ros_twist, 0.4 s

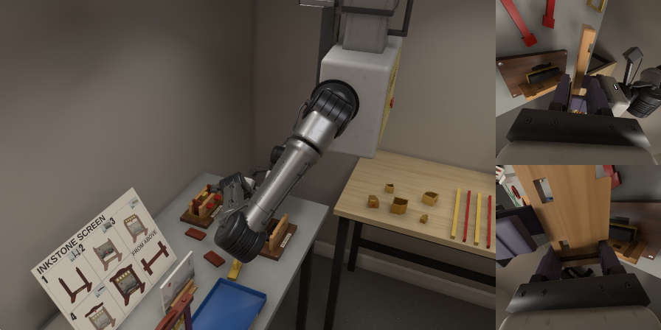R 250 53 157, 4 71 -70, -5 -70 -71, 60. L 306 91 190, -4 -71 -71, -4 -71 71, 30. Base. Camera -161 1259 1114, 32 -78 -53, -93 -38 0

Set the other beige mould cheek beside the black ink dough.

right_twist: {linear: {x: 0.001, y: 0.000, z: 0.000}, angular: {x: 0.00, y: -0.01, z: 0.00}}
right_gripper: {position: 0.050}
left_twist: {linear: {x: 0.000, y: -0.005, z: -0.005}, angular: {x: 0.00, y: 0.00, z: 0.00}}
left_gripper: {position: 0.030}
cmd_vel: {linear: {x: 0.000, y: 0.000}, angular: {z: 0.000}}
